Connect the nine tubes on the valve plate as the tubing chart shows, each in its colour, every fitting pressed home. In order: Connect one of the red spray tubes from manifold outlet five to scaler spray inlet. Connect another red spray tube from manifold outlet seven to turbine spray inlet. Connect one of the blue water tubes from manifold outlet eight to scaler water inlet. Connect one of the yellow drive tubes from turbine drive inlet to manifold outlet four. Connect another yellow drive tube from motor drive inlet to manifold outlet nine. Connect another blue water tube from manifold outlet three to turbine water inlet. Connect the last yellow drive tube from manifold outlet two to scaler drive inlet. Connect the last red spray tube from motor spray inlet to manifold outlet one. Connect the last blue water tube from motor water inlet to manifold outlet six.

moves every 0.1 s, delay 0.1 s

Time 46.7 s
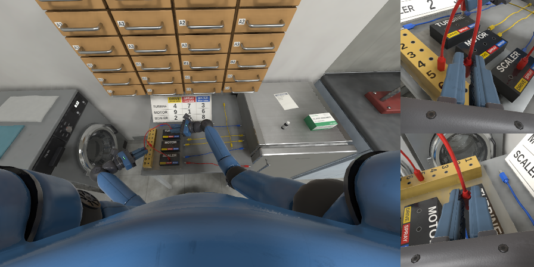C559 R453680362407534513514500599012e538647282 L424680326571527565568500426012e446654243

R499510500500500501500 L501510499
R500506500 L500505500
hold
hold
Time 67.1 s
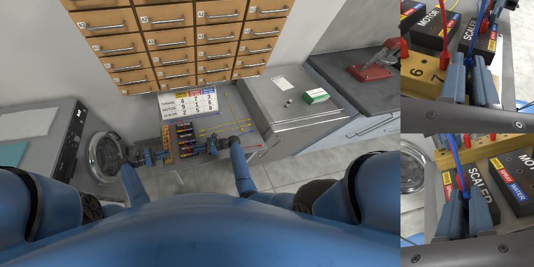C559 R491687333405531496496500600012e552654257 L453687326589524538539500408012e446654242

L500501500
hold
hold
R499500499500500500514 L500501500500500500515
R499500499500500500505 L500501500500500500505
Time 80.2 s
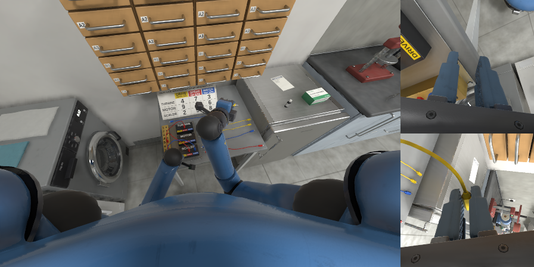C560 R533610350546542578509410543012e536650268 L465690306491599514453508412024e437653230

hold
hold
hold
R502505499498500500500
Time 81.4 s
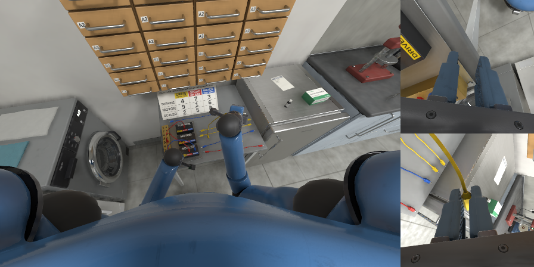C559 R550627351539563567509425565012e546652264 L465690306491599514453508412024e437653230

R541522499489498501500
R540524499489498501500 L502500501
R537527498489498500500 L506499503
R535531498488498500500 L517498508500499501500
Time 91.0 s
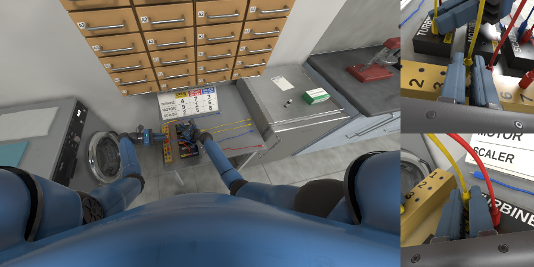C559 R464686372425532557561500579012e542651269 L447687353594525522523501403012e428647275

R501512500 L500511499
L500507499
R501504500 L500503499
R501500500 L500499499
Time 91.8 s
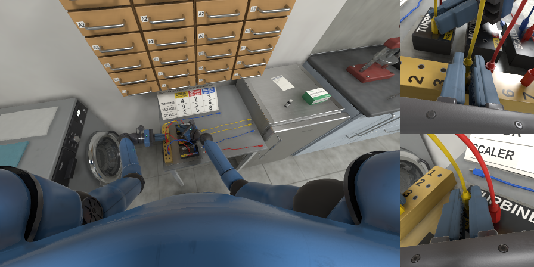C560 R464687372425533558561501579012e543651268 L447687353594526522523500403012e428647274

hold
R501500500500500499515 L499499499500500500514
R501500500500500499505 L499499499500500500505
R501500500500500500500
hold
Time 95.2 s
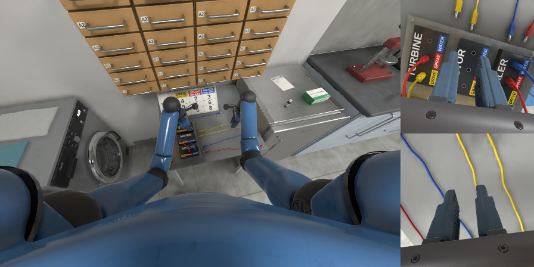C560 R554683373490599496500504600024e555641296 L486669357523596512531505405024e453647280

R538508512502492485500 L521529504494501517500
R538509513502491485500 L520527503494501517500
R536509512503492486500 L518525504494501516500
R533508512504492487500 L518523505494501515500
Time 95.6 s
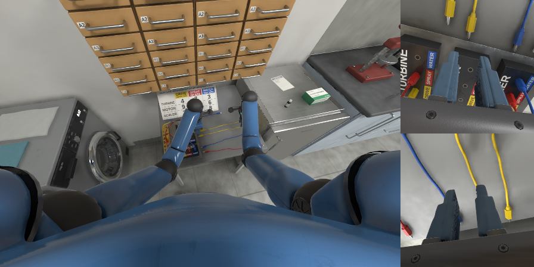C560 R571687378512599499488502599024e557639299 L495682359497600502528503404024e463642287

R529507511504493488500 L516520504495501513500
R524506509503494490500 L513516503496500511500
R518504507503496493500 L509512502497500508500
R513502505502497495500 L506509502499501505500
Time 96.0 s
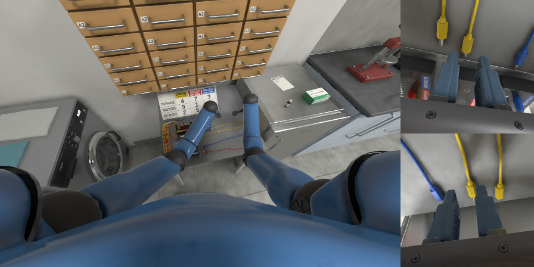C560 R583690382528596506479501598024e558639299 L501690360478597495527501404024e473633295

R507502502501498497500
L500501500500500501500
hold
hold
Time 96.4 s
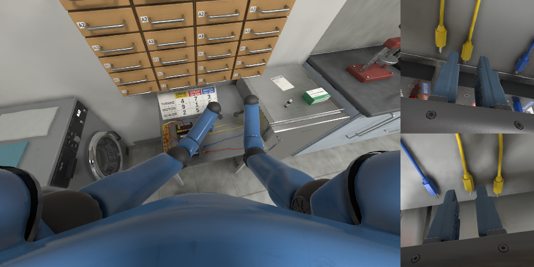C560 R586691383531595507477500597024e558639299 L502692361474596494526501404024e476630297

R499506501 L501506501500499500500
R499513502500500499500 L501512501
R499515502 L500514501500499500500
R499514501 L500513500
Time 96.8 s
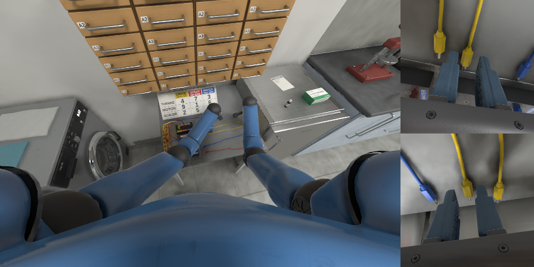C560 R585694383532594507477500597024e558638299 L503695361474596494527501404024e477629298

R500511500 L500510500
R500507499 L500506500
L500503500
R500501500
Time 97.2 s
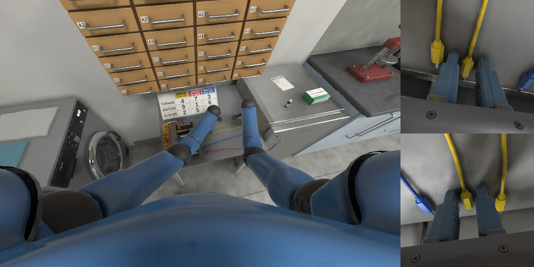C559 R585699384532594508477500597024e558638300 L503699362474596494528501404024e477628299

hold
R500501500500500500476 L500501499500500500476
hold
hold
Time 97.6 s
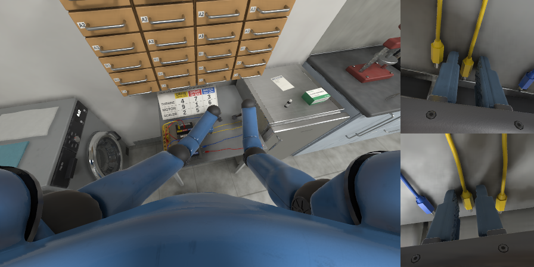C559 R585698384532594508477500597020e558638299 L503699361474596494528501404024e477629299

hold
hold
hold
hold
R500497500 L500497500
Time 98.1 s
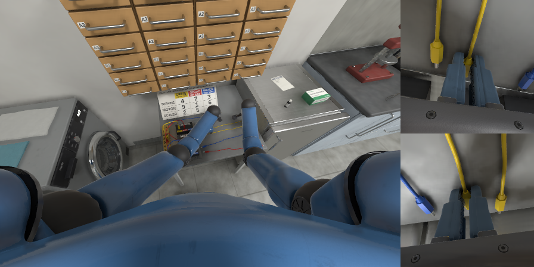C559 R585698384532594508477500597012e558638300 L503699361474596494528501404012e477629299

R499492500 L501492500
R498487500 L502486501
R497485499 L502485501
R498490499 L502490500
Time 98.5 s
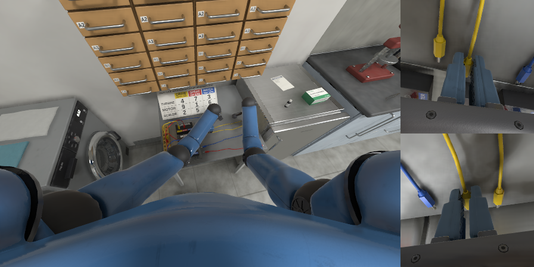C560 R585694383532594508477500597012e558639299 L503694362474596494528501404012e477629298

hold
hold
R500500501
R499499500 L499499500500500499500
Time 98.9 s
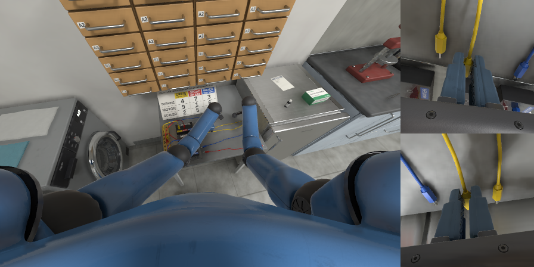C560 R584693383532594508477500597012e558639299 L504694361474596494528501404012e477629298

R494498498500500502500 L498495497501500497500
R488497495499501505500 L495491494502499494500
R480495491497501509500 L491484491504499490500
R474494490496501512500 L488479488505499487500
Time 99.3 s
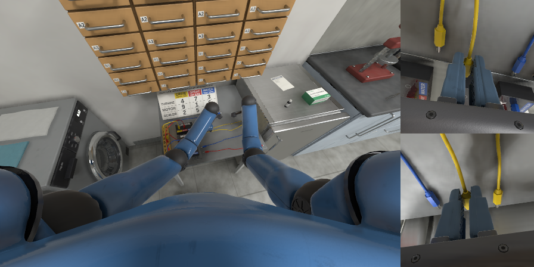C560 R581692382527596506478500597012e557639298 L502691360481598496529502404012e474632295

R470494488496502514500 L486476485505498485500
R469494487496502514500 L486473484505498484500
R468492486496501515500 L486472484506499484500
R467491486496501515500 L486472485506499484500
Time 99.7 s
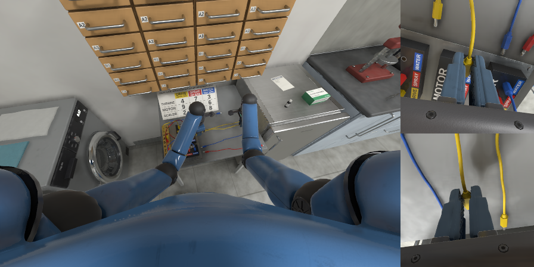C560 R568690377507600500480501598012e557640297 L496679354504600505531503405012e463643284

R466491487496502515500 L487472485506498484500
R464492488496502515500 L488471485506498484500
R462493487496501516500 L487470484506498483500
R461493486496501516500 L487469484506498483500
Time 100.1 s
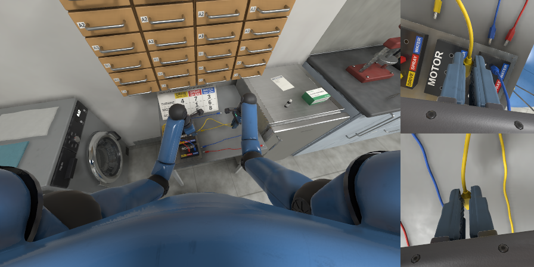C560 R550685370481598494481502598012e556641295 L490665346531594516535505407012e452650271

R459493486496502516500 L487468483506499484500
R457493487497502517500 L486467482506499484500
R454493488498502518500 L484468481506499483500
R453494488498502518500 L482471480505500483500
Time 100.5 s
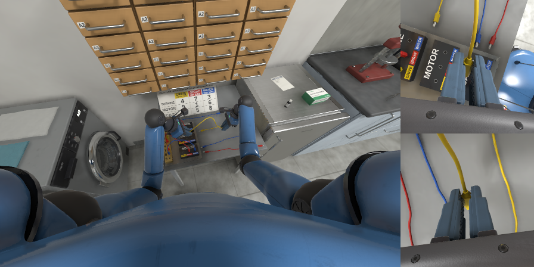C560 R531682365457590491484502599012e554643291 L483650338553581526538504408012e446652261

R452495488498503518500 L480479477504500484500
R451496489498503518500 L478488473504501485500
R451496489498503518500 L478501472505501485500
R451496489498503518500 L478513474505501485500
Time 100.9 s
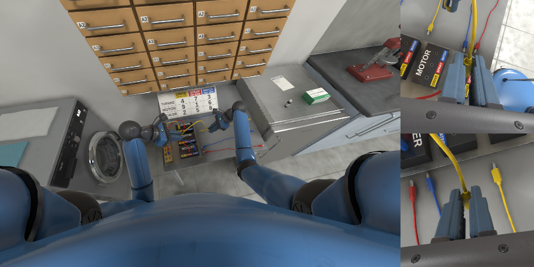C560 R512681360437577490486501599012e552645287 L475644328569567530538502408012e444654251

R452496489499503518500 L478524478504501486500
R454496489499504518500 L478532483504500486500
R456496490499504517500 L479538488504500486500
R458496490499503516500 L480540492505500488500
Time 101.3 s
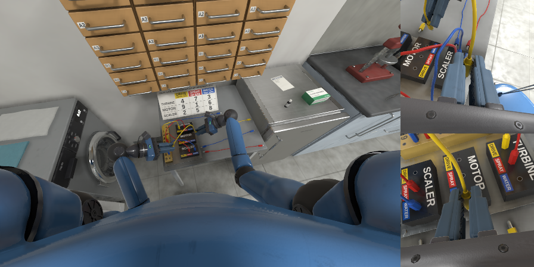C559 R491679355418557492491501600012e549648281 L465656319582547533538500407012e450653234

R461497491499503515500 L482539497504500489500
R465498493499503514500 L484536501503499490500
R470500495500503511500 L486531503503499492500
R476502496500502509500 L489527503503499494500
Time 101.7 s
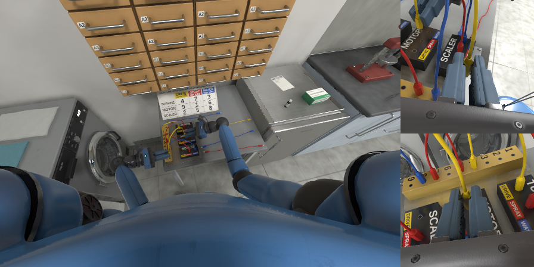C560 R475677352408538495494501600012e546649277 L457672318588530536538499408012e453653233

R485507497500501506500 L494522502502499497500
R493511499500501503500 L497519502501499499500
R498512499 L499514501
R500509500 L499510500
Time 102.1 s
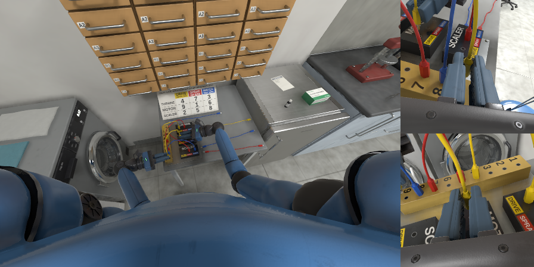C560 R469682351405531496496500600012e545649277 L455682319589524538539500408012e451653237

R501505500
L500501499
hold
R500499500
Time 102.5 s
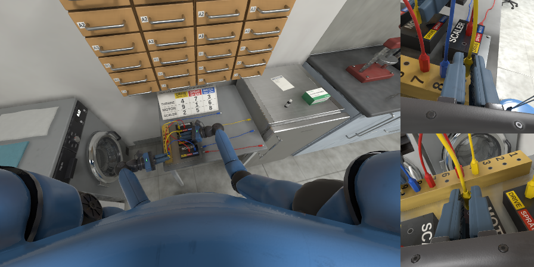C560 R469683351405531496496500600012e545649277 L455684319589525538539500408012e451653237

hold
R499501499500500499500
R499502499 L500501500
R499504499500500499500 L500503500
R500506500 L500505500
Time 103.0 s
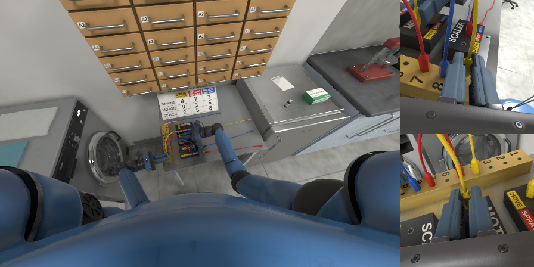C560 R469683350405532496496500600012e545649277 L455684319589525538539500408012e451654237

R500508500 L500508500
R500510500 L500509500
R500511499 L500510500
R500512499 L500512500
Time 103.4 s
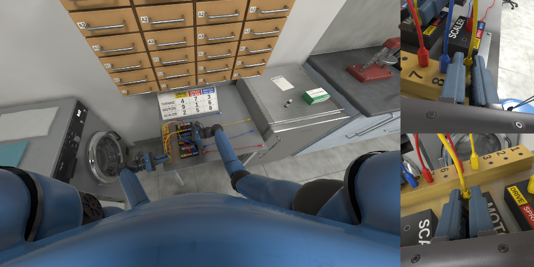C559 R468686351405532496496500600012e544649278 L454687319589524538539501408012e450654238

R499511499 L500510500
L500507500
R499503499 L500503501
R499499500 L500499501
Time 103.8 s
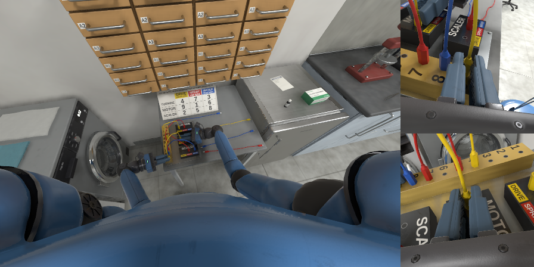C559 R468687351405531497496499600012e544649279 L454688320589522539539501408012e449654239

hold
R500500499
L500499500
hold
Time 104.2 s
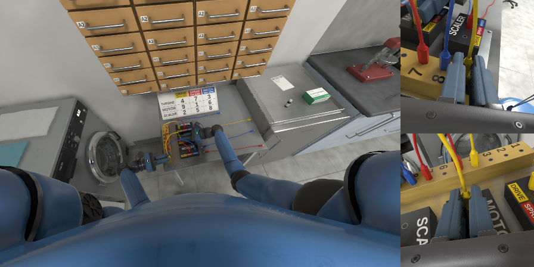C560 R469687350406533496496500600012e544649277 L455688319589525538539500408012e450654237

hold
R500500499500500500514 L500499500500500500514
R500500499500500500505 L500499500500500500505
hold
hold
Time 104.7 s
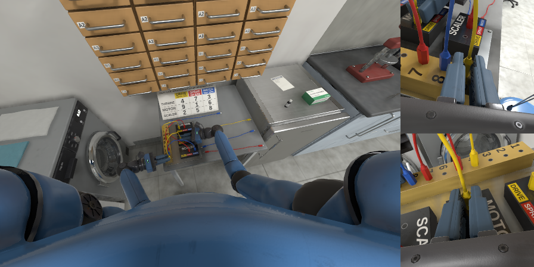C560 R469687350405533497497500600012e545649277 L455688319589525538539500408019e451654237

hold
hold
hold
hold
R508497501 L493498497
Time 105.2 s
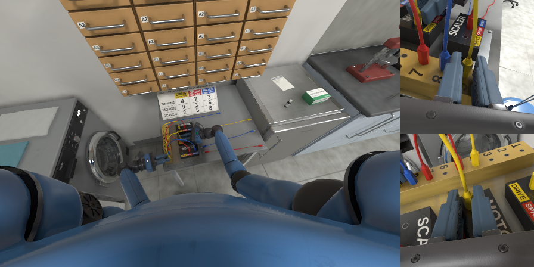C560 R469687350406533497496500600017e544649277 L455687319589525538539500408017e450654237

R517495501500500499500 L485496494500500501500
R527494499500499495500 L485491494498499504500
R534495496500499491507 L489486495496499507507
R536497494501499487500 L494482496495498510500
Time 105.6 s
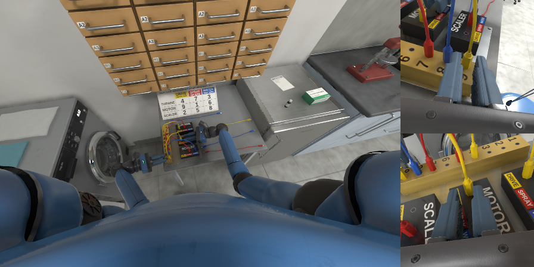C560 R480685350408539496496500600017e548650274 L449684316587531538540499408017e451654237

R535499493501499484500 L499480498494498512500
R534501494501499483500 L502480499494498512500
R534503496501499483500 L502480500494497512500
R533503499501499482500 L502480499494497512500
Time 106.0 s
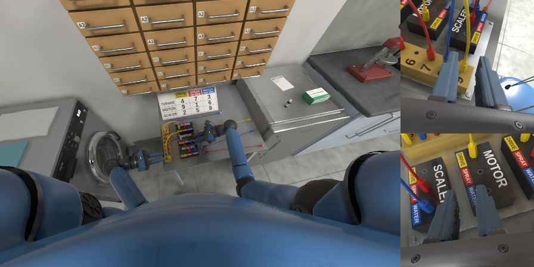C559 R493685347419558496495500600024e550651270 L449676316579548538543499410024e453653235

R533502502501499482500 L502480498494497511500
R531502504502500482500 L502481498495497510500
R529502506502501482500 L503481497496496510500
R528503509502501483500 L504481496497496509500
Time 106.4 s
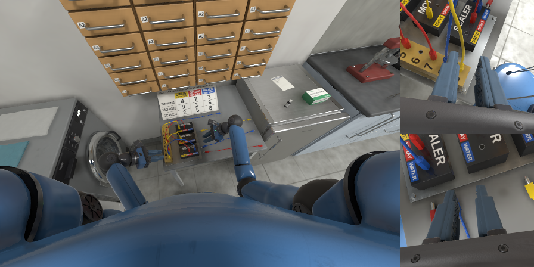C560 R507686348437578497495499600024e551651270 L450667315567564537548500412024e453653232

R526503510502501484500 L503483495498496508500
R521503509502501487500 L502486496499497507500
R515503507502500491500 L502489497499498505500
R508502504501500495500 L501494498500499502500
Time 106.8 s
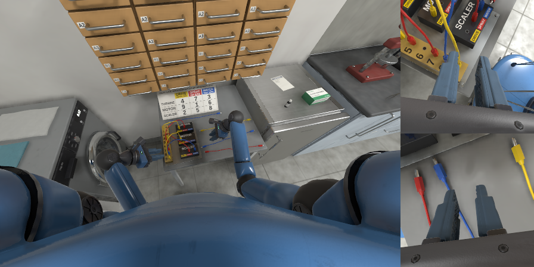C560 R517687352455589501496497600024e550651273 L451660313557573538553503415024e453652230

hold
L500500500500500500500
hold
B501499501
B506493510
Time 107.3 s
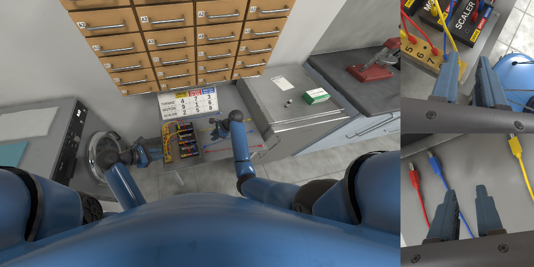C560 R519688353457590501496497600024e550650274 L451659313556573539554504416024e453652230

B515482527
B524472542
R503502503 B528468549
B526470546
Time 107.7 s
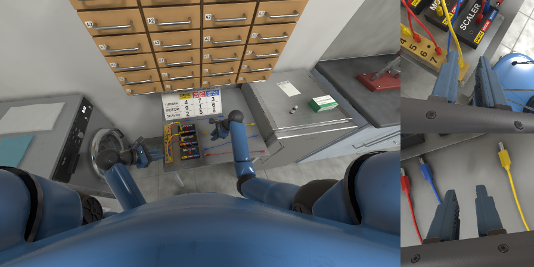C559 R519687353458591501496496600024e552651275 L451659314556573539554504416024e455653231

B520477536
B510489518
hold
hold
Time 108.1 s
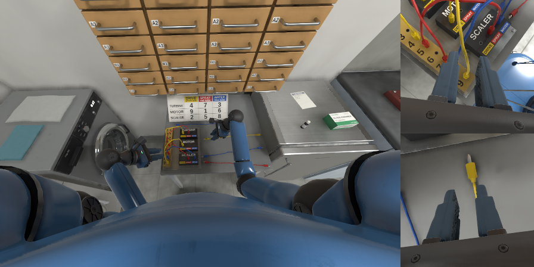C560 R518688352457590501496497600024e549650272 L450660312555574538553504416024e452652228

hold
hold
hold
hold
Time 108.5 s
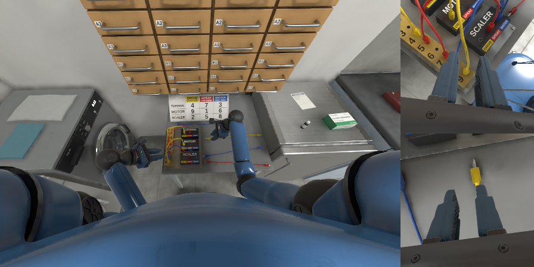C559 R519688353457590501496497600024e551651274 L451659313556573539554504416024e454652230

hold
hold
R504500504501501497500 L497499501500499502500
R511502510501501493500 L494498505501499505500
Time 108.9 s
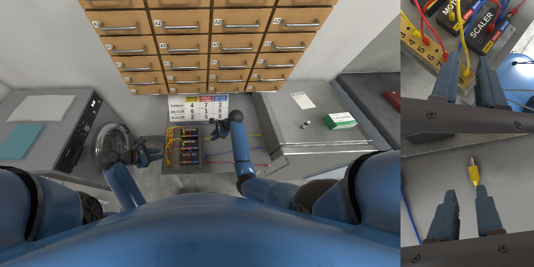C559 R519688353457590501496497600024e551651274 L451659313556573539554504416024e453652230

R516504517502501489500 L491499511501499508500
R520505522503502485500 L488501518501500510500
R522504524504503483500 L485505528500502513500
R522503525504503483500 L484508537499503515500
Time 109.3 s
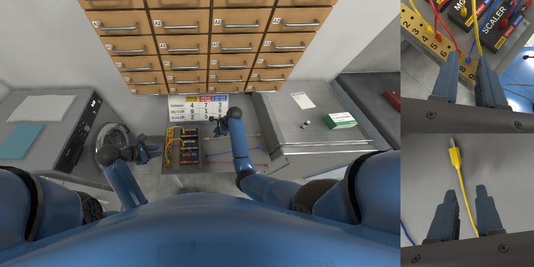C560 R527690361476597505498494600024e549648280 L446660319545580540553512416024e448654237

R521503524504502484500 L486510543498505516500
R519502523504502486500 L487512547498506517500
R516502520504502488500 L491512547498507517500
R514501518503501489500 L495513545497507517500
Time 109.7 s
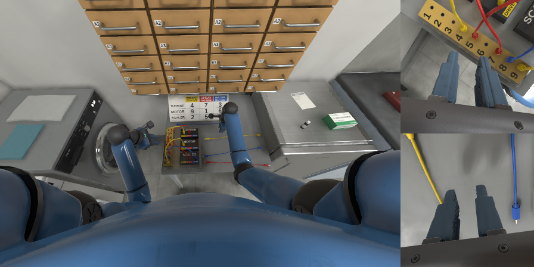C560 R536691371498599511499489599024e547646286 L440665339527590535541522412024e442653256

R512501517503501490500 L499515543497507517500
R511502515503501490500 L502518542497507517500
R510501514503501491500 L507520541497507517500
R509501513503501492500 L513522539497507517500
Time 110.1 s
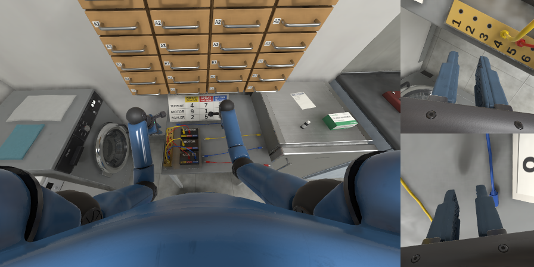C560 R540692378512598515499485599024e546644290 L440671356509595528527525407024e442651270

R508500512502500493500 L520524535497506517500
R508500511502500493500 L525526531497505516500
R508500510502500494500 L527526528497504515500
R506500508502500495500 L526524525497503513500
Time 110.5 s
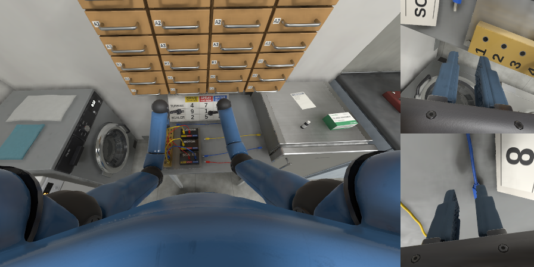C560 R544692384525595518497482598024e544641294 L449683374484596523510524404024e450644286

R505500507502501496500 L524521521498502511500
R504500506501501497500 L521517517498502509500
R502500504501500498500 L516513512498501507500
R502500503501500498500 L511509508499501504500
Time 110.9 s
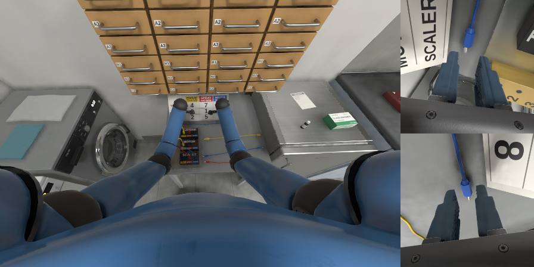C560 R546692386530593520497480598024e544640296 L458691382471594520504522402024e457638294

L505504503500501502500
hold
L500500499
hold
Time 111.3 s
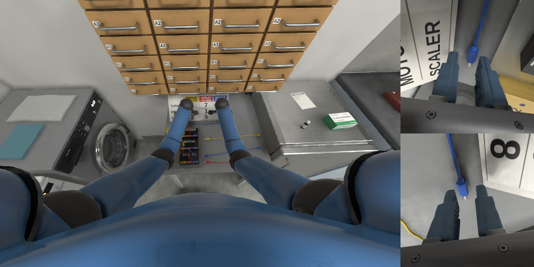C560 R547692387531593520497479598024e543640296 L461693384466592519502521402024e459636297

hold
hold
R500501499498500498500 L500501499499499500500
R500502499497501496500 L500503499497499500500
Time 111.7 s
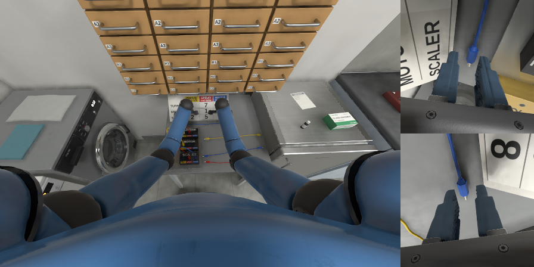C560 R547693387532593520497480598024e543640296 L461693384467592519502521402024e459636297

R500505499495501496500 L501506499494499500500
R500508499493501496500 L501508499493500500500
R500508500492501498500 L500509499492500500500
R500507501492500499500 L500508499492500500500
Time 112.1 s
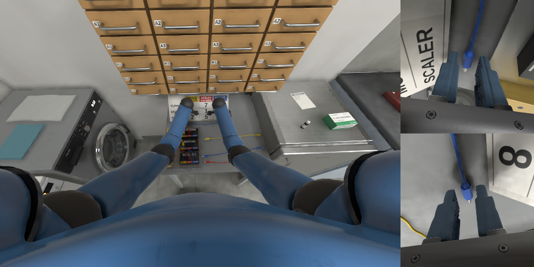C560 R547695387537592511497489599024e542637301 L462696384466594510503512401024e460632301

R500506501494500500500 L500505500494500500500
R500505500495500500500 L500504499495500500500
R500503499496500500500 L500502499
R500501500498500500500 L500501500498500500500
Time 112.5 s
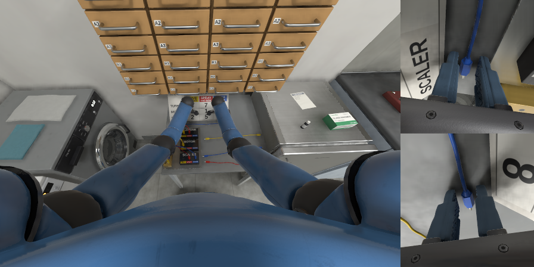C560 R547698387538593502497499600024e541631307 L461699383466594502503503400024e461626308

hold
hold
hold
R500500500500500500476 L499501499500500500476
hold
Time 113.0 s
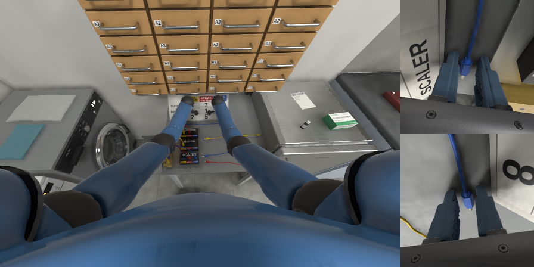C559 R547698387538593501497500600024e540630309 L462699384466594500503501400024e462625309

hold
hold
hold
hold
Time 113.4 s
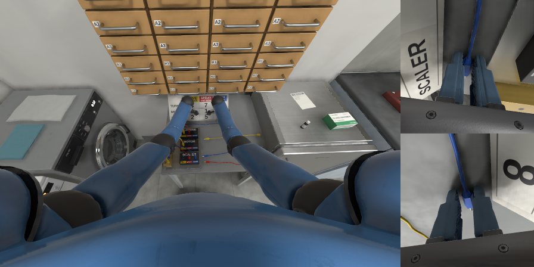C559 R547698387538593501497500600013e540630309 L461699383466594500503501400013e461625309

L500500501
R499496500504500500500 L500497501504500500500
R498491500508500501500 L501492501508500500500
R498487499511500501500 L502486500511500500500
